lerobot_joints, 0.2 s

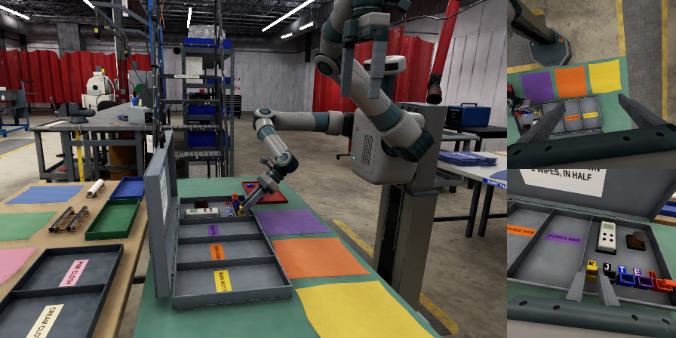R joints 94 11 -113 112 -140 80 114, 650 59 54, 70 3 -72, 4 -100 0, 24. L joints 130 -6 74 75 53 114 96, 459 561 527, 0 0 -100, 0 100 0, 128. Torso joints 657. Base. Camera 861 1321 537, -19 -95 -24, -98 19 2
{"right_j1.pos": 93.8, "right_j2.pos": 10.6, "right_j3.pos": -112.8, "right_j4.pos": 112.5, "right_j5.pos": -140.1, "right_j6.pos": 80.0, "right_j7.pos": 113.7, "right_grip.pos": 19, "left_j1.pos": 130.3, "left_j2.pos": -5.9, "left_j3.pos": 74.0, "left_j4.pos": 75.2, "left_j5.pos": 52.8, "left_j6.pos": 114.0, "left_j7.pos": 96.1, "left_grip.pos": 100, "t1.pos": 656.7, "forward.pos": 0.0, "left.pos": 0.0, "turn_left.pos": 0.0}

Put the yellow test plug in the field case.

{"right_j1.pos": 93.5, "right_j2.pos": 10.1, "right_j3.pos": -112.8, "right_j4.pos": 112.1, "right_j5.pos": -140.0, "right_j6.pos": 79.7, "right_j7.pos": 113.4, "right_grip.pos": 15, "left_j1.pos": 130.2, "left_j2.pos": -5.7, "left_j3.pos": 74.0, "left_j4.pos": 75.1, "left_j5.pos": 52.8, "left_j6.pos": 114.0, "left_j7.pos": 96.1, "left_grip.pos": 100, "t1.pos": 656.7, "forward.pos": 0.0, "left.pos": 0.1, "turn_left.pos": 0.0}
